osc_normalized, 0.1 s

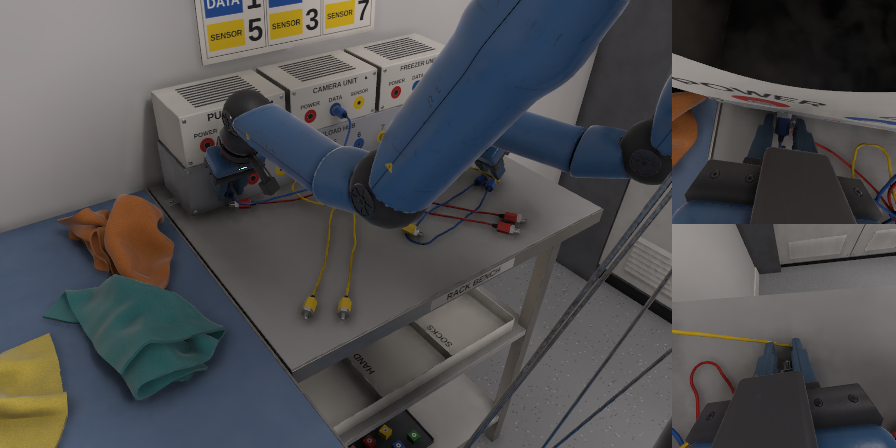R 487 -268 21, 8 -64 -76, -99 -13 0, 23. L 681 250 51, 48 0 -88, -1 -100 0, 29. Base. Camera -162 613 629, 65 -48 -59, -58 -82 2

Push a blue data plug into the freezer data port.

[-0.002, 0.013, -0.002, 0.000, 0.000, 0.000, 0.51, 0.000, 0.000, 0.000, 0.000, 0.000, 0.000, 0.38, 0.000, 0.000, 0.000]
